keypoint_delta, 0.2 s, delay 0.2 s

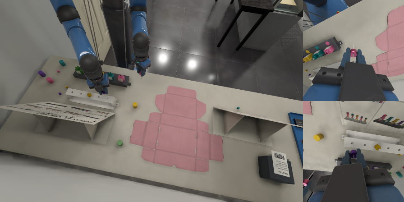R -226 679 385, 0 100 0, -99 0 -16, 22. L -22 666 514, 0 100 0, 73 0 -68, 21. Base. Camera 827, 5 90 44, 100 -6 0

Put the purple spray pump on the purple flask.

R460493553482500517520500484 L483499504493499506507499494 B500500500
